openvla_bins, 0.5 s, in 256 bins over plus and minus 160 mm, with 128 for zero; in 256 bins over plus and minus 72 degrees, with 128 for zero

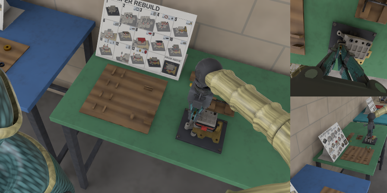R 188 64 1072, -6 62 78, 92 34 -20, 8. Base. Camera 971, 7 -62 -78

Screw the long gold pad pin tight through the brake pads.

128 128 128 128 131 132 42 128 128 128
